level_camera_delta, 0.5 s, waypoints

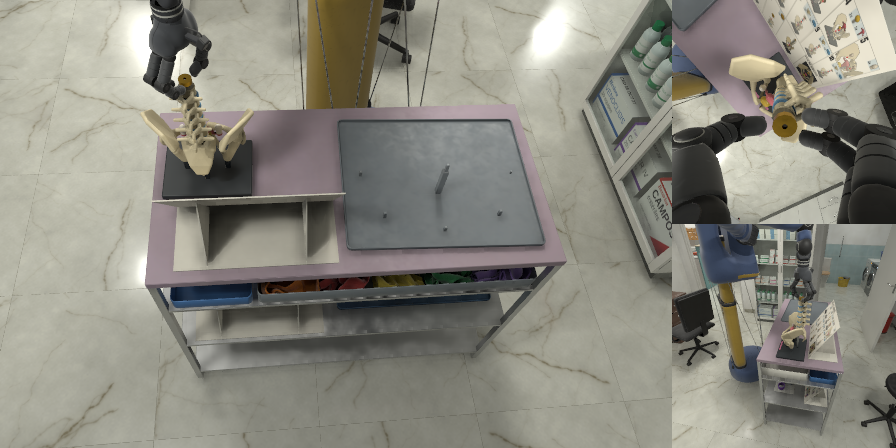R -273 910 883, 1 100 -2, -55 -1 -84, 39, tips 0 -32 159, 15 30 160, -15 30 160. Base. Camera 2159, 5 86 51, 100 -6 0

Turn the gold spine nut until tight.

R499500499500415500499t500500500i500500500m500501500 B500500500
